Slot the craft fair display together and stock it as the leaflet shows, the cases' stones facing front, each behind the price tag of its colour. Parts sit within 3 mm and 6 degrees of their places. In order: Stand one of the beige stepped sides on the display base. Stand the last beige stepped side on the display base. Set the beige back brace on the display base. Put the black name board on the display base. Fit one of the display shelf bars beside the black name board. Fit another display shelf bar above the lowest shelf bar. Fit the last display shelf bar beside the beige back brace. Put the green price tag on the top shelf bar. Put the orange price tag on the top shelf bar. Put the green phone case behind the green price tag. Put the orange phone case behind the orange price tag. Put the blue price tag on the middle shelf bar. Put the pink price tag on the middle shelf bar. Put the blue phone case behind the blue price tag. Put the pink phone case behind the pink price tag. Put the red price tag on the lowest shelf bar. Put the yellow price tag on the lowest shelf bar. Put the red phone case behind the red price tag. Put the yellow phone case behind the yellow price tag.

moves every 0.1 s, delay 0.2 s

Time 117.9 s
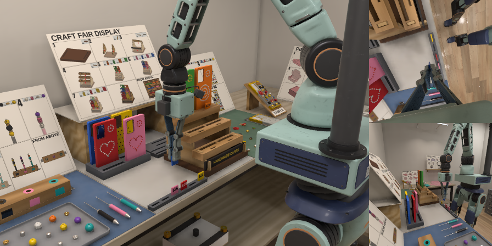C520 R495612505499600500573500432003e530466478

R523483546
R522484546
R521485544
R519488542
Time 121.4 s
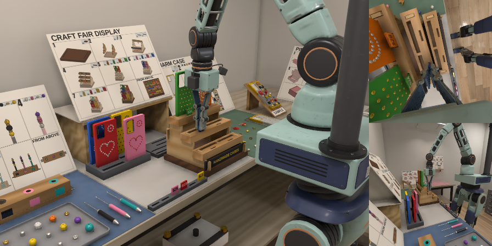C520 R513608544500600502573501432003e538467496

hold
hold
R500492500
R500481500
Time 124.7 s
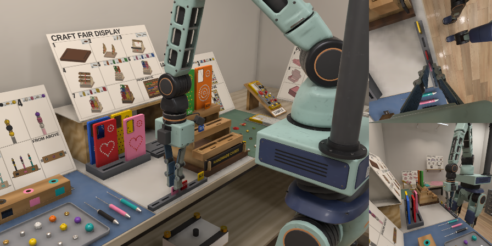C520 R492631490499600501574501433014e517477475

R500504500
hold
hold
R500500500499500499486
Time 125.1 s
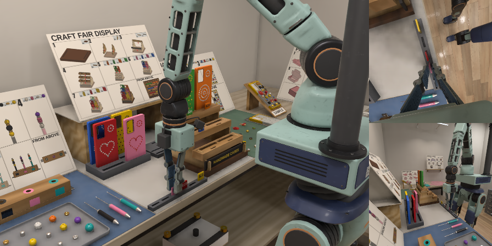C520 R492634490499600501574501433014e515480477

hold
R500500500500500500500
R500500500
hold
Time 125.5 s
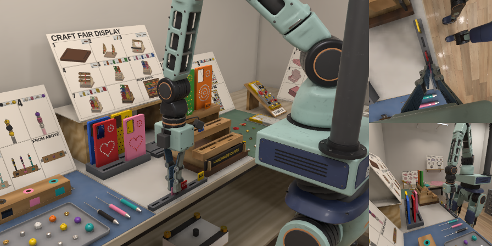C520 R492634490500600500574500433004e515480477

hold
R500499500
R500491500
R500481500
R500475503
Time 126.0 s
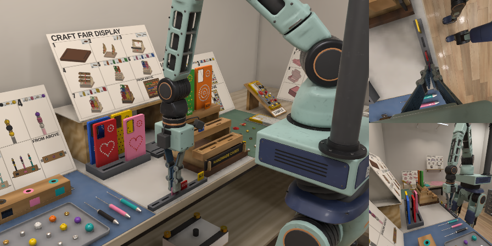C520 R492634490500600500574500433003e515480477

R500474507e518483496
R504476517
R511477526
R517479534
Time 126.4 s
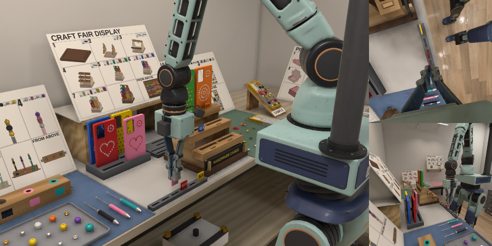C520 R492624491499600500574500433003e521473474

R521480539
R523481542
R525482544
R525483545501500499500
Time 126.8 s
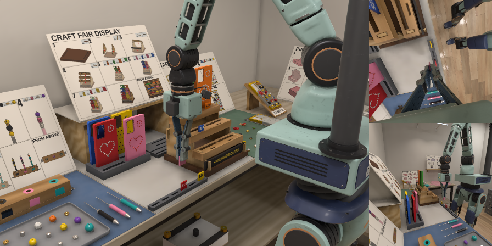C520 R499615505499600500574500433003e531466480

R525484546
R526485546
R526486546
R525488547
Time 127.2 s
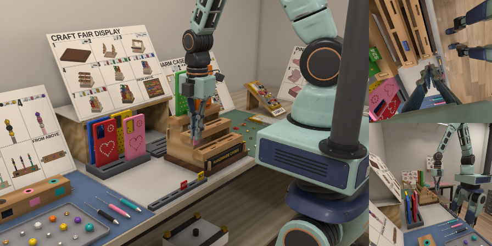C520 R512606527500600500574500433003e542462489

R524490546
R522493544
R520495541
R517498536501501499500
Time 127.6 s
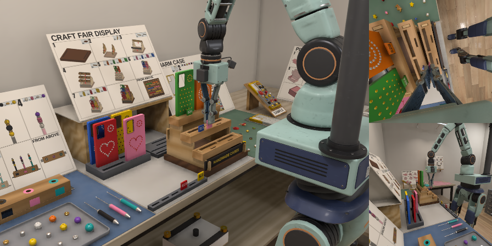C520 R521601544500600500574500433003e545463495

R513502529
R507506517
R502508505
R500507500
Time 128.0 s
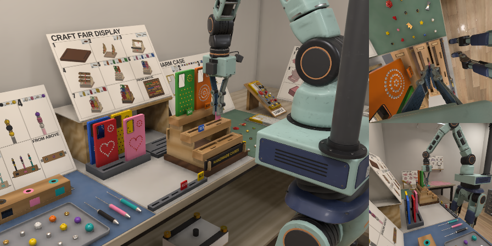C520 R529600560501600500574499432003e546466503

R500505499
R500503500
hold
hold
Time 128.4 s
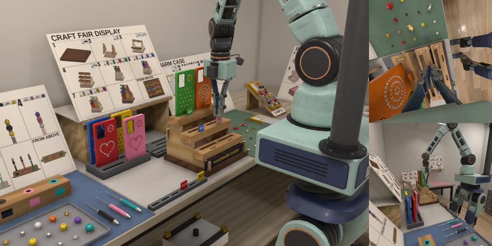C520 R530603561501600501574499432003e545467505

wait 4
R500501500
R499502500
R499503500
R500504500
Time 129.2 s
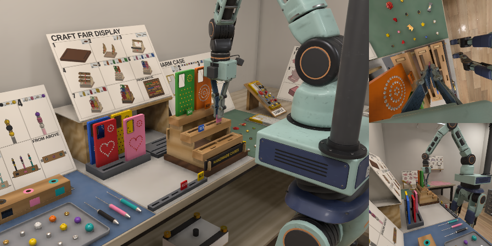C520 R530604561501600501574499432003e545468505

R500505500
R500507500
R500507500
R500507500
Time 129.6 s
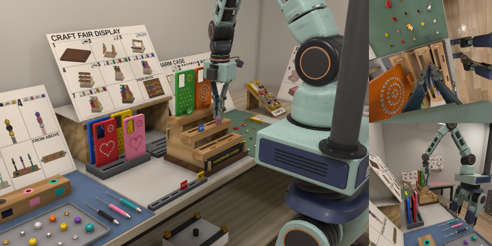C520 R529606561501600501574499432003e544469507

R500504500
hold
hold
R500502500500500500514
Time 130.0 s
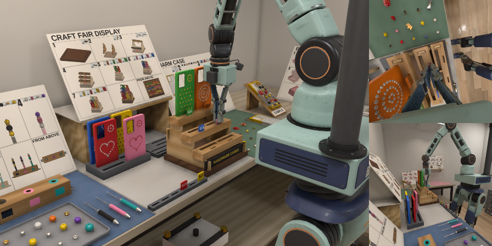C520 R530608561501600500574500432003e544469508

R500502500500500500508
R500501500
hold
R500493500
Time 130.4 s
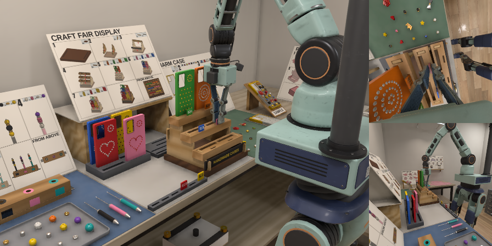C520 R530608561501600500573499432014e544470508

R500482500
R496475495
R488477487
R480482478
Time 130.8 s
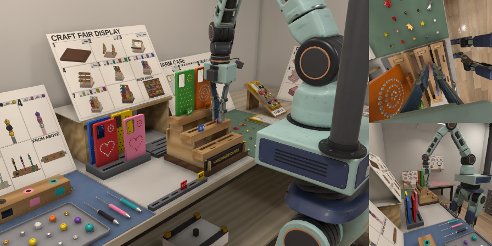C520 R530605561501600500574500432014e545468506

R475486472
R471488470
R467489469
R464491470
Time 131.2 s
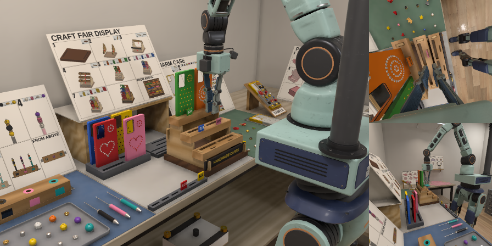C520 R520595551501600501573500432014e546462494

R461493471
R459494476499500500504
R455495481
R452496487
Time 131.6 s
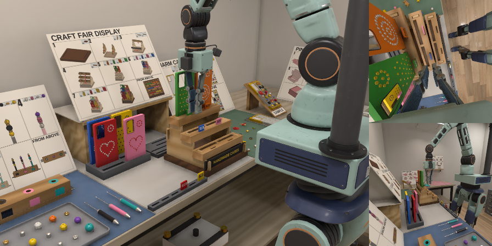C520 R504592539501600501573500432014e542462487

R449497492
R447498496
R447498500
R447499502
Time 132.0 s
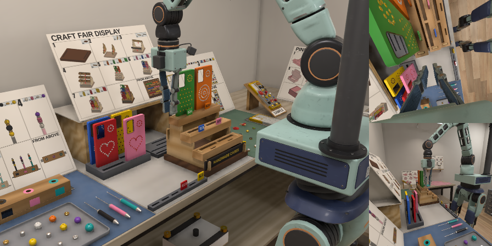C520 R486590534502600500573499432018e534466485

R447499503501500501500
R448500504
R448500505
R450501505
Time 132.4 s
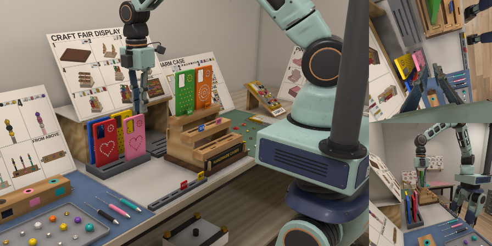C520 R460589535502600501573499432018e518479488

R454502505
R460503505
R466504505
R476506504
